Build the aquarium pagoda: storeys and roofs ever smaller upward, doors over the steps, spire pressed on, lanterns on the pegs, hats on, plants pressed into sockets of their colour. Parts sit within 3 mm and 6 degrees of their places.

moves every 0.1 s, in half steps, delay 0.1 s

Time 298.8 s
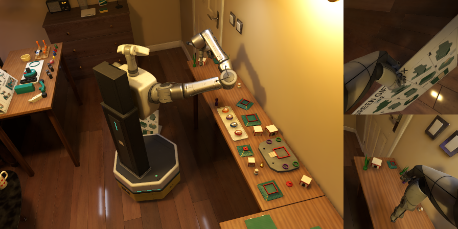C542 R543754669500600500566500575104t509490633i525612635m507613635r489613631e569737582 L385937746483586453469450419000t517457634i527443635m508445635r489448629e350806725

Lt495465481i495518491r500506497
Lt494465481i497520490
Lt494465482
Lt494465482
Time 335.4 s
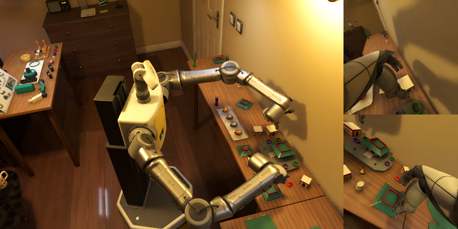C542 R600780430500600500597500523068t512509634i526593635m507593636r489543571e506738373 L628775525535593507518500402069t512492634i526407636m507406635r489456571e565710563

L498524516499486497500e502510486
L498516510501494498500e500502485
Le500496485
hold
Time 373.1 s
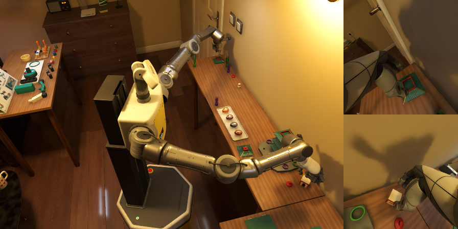C542 R646784437508599509576500435051t513518634i525585635m507585635r489543571e539731417 L578781738512599501512500401058t513486634i525413636m507413636r489457571e514718650

R494540498
R496528498
R496514498
hold
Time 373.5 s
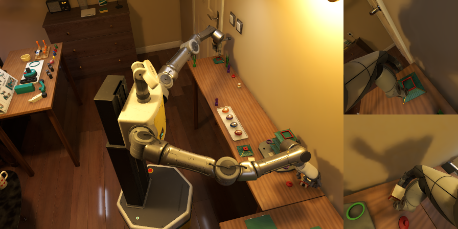C542 R645792437508599509576500435051t513518634i525585635m507585635r489543571e539735417 L578781738512599501512500401058t513486634i525413636m507413636r489457571e514718650

hold
Rt500502500i500499500m500499500
Rt501505500i500495500m500495500
Rt501508500i500492500m500492500
Rt501504500m500495500
Rt500503500i500496500m500495500
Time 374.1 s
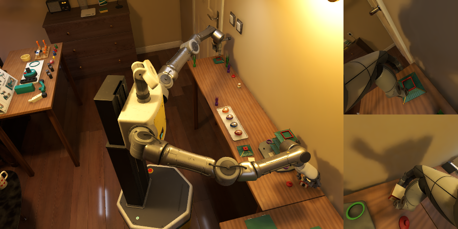C542 R645792437508599509576500435042t514522634i525580635m507580635r489543571e539736417 L578781738512599501512500401058t513486634i525413636m507413636r489457571e514718650

Rt500499500i500501500m500499500
Rt500507499i500497500m500497499r500500499
Rt501515497i499493499m500494498r500500497
R498496499t501520495i499491498m500492497
R497480501t501518496r500500497e501498507
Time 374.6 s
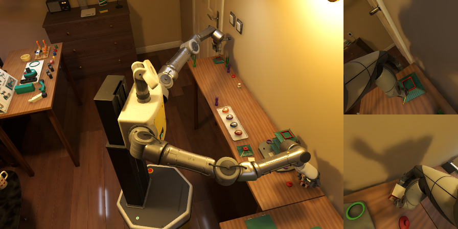C542 R645792437508599509576500435036t514525634i526577635m507577635r489543570e539736417 L578781738512599501512500401058t513486634i525413636m507413636r489457571e514718650

R497460503500502500500t501519496i499489498m500490498r500500497e503488508
R492444510500508500500t501519496r500500497
R488430523500512500500t501519496r500500497
R485420535500518500500t501519495r500501497
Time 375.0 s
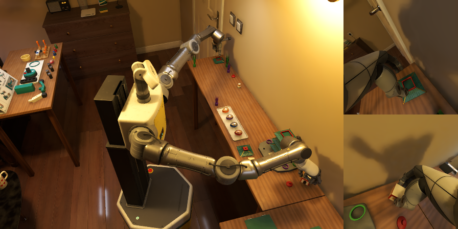C542 R645785438508599509574500433035t514525634i526576636m507576635r489543566e539733417 L578781738512599501512500401058t513486634i525413636m507413636r489457571e514718650

R482414542500522500500t501519495i499490498m499490497r500501497
R481412546500524500500t501519495r500501497
R481412546499526502500t501519495r500501498
R482414549501526503500t501519495
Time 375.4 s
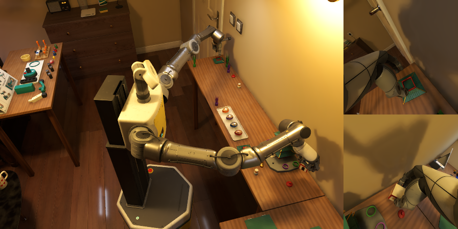C542 R642767447510599508563499422035t514525634i526576636m507576636r489545562e542722422 L578781738512599501512500401058t513486634i525413636m507413636r489457571e514718650

R480414552499526502500t501519495r500502499
R477422560499526502500t501519495
R473432569500528500500t501519495
R470450578500528500500t501519495
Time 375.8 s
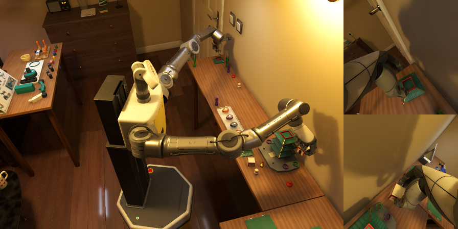C542 R639752456511599506549500413035t514525634i526576636m506576636r489546561e544710435 L578781738512599501512500401058t513486634i525413636m507413636r489457571e514718650

R467468586499528502500t501519495
R467486584499524502500t501519495e496470613
R470498576499520502500t501519495
R479512552500514500500t501519495
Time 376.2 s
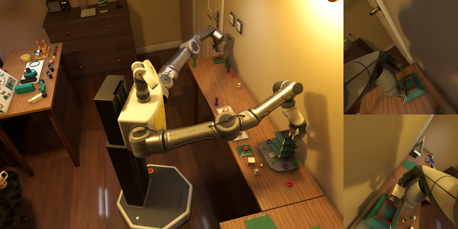C542 R632743476511599504528500404035t514525634i526576636m506576636r489547560e544703455 L578781739512599501512500401058t513486634i525413636m507413636r489457571e514718650

R484524528500508500500t501519495
R491518507500504500500t501519495
R494506500t501519495
Rt501519495
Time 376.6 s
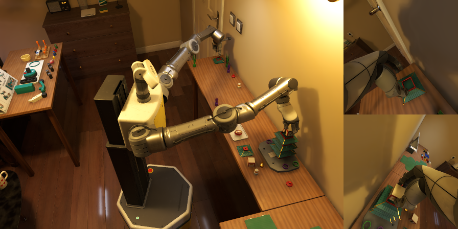C542 R630746484512599502520500402035t514525634i526576636m506576636r489547560e543703463 L578781738512599501512500401058t513486634i525413636m507413636r489457571e514718650

Rt501519495
Rt501519495
Rt501519495
Rt501519495
Rt501519495
Rt501519495
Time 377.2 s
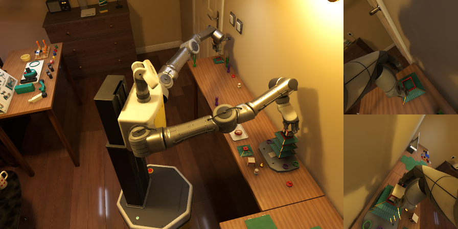C542 R630747484511599502520500402035t514525634i526576636m506576636r489547560e543703464 L578781739512599501512500401058t513486634i525413636m507413636r489457571e514718650

R493498497t501519495
Rt501519495
Rt501519495
Rt501519495
Rt501519495
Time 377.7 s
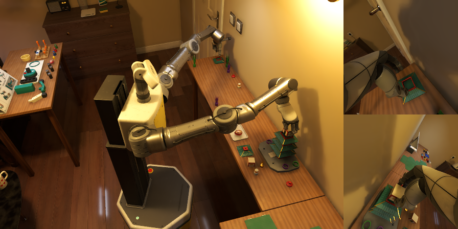C542 R630747484511599502520500402035t514525634i526576636m506576636r489547560e543704463 L578781738512599501512500401058t513486634i525413636m507413636r489457571e514718650

R493500497t501519495 L496504494t500499500m500501500
R491504496498500499500t501519495 L495520491t500494500i500503500m500503500
R491510496t501519495 L496534490t500499500i500501500m500502500
R493512497t501519495 L497538492t500496500i500502500m500502500
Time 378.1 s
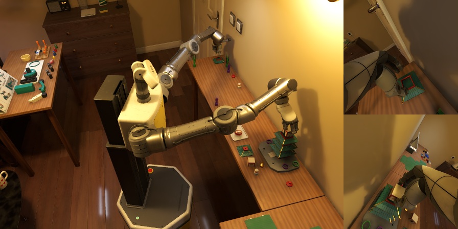C542 R629748484512599502520499402035t514525634i526576636m506576636r489547560e543704462 L578784738512599501512500401053t513483634i525414636m507414636r489457571e514718650

R494512498t501519495 L496536494t500501500m500500499
R495512496t501519495 L495530496
R495510496t501519495 L495518496m500499500
Rt501519495 L495504496
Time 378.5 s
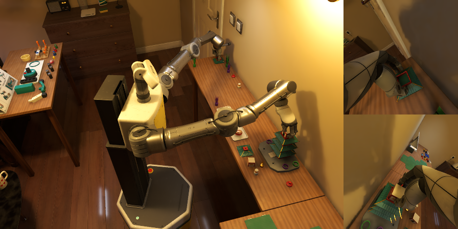C542 R629751484512599501520499402035t514525634i526576636m506576636r489547560e544706461 L578793738512599501512499401052t513483634i525415636m507415635r489457571e514723650

Rt500519495
Rt500519495 L496496494
Rt500519495
R496500498t500510498i499495499m500495498 Lt501496500i500504500m500503500
Rt500501500i500500501m500499500 Lt501493500i500507500m500507500
Rt500499500i500501500m500501500 Lt502490500i500505500m500510500
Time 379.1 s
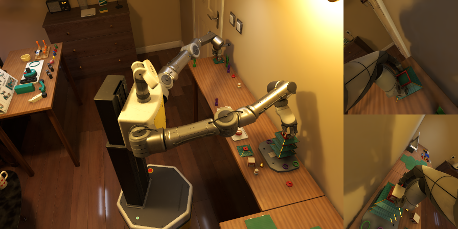C542 R629751484512599501520499402035t514525634i526576636m506576636r489547560e544706461 L578793738512599501512500401052t513483634i525416636m507415635r489457571e515724650

Lt501496500i500505500m500505500
Rt500499500i500501499m500501500 Lt500500499i500505500
Ri500501500m500501500 Lt500495499i500503499m500503499
Rt499496500i500505500m500505500 Lt501491498m500504499r500499497
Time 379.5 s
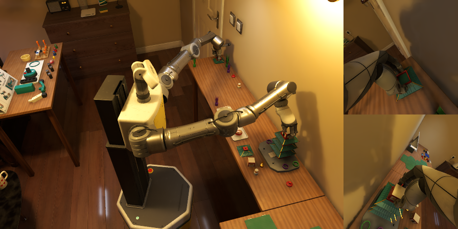C542 R629751484512599501520499402039t514523634i526578636m507578636r489547560e544706461 L578793738512599501512500401040t514478634i525423636m507422635r489457571e515724650

Rt499494500i500506500m500506500r500498505 Lt501488498i500503499m500504499r500500497
Rt499496500r500497507 Lt501488498m499505498r500500497
Rr500497507 Lt501488498i500505499m499506498r500500497
Rr500499505 Lt501487498i499506499r500500497
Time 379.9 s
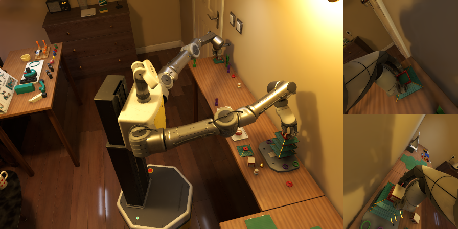C542 R629751484512599501520499402050t513518634i526584636m507584636r489545565e544706461 L578793738512599501512500401038t514476634i526423635m507422635r489456568e515724650

Rr500500504 Lt501486497i499507499m500507498r500500497
R495488496 L496486494501502498500t501485497r500499497
R493470495 L495466491t501484497i499507499m500508498
R479460487501502498500 L486446477500504500500t501483496i499509498m500509498r500499498
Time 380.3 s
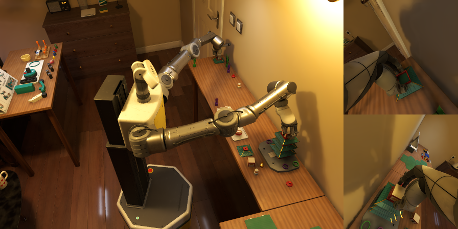C542 R629751484512599501520499402050t513518634i526584636m507584636r489544571e544706461 L578792738512599501512500401037t514476634i525423635m507422635r489456564e514723650

R456462471e499478435 L475438455500508500500t501484496r500499498
R437478452e497474403 L465434433500512500500t501484496
R424494443e489468396 L458434418500514500500t501484496r500499498
R422508442e482468404 L456438413497516501500t501483496
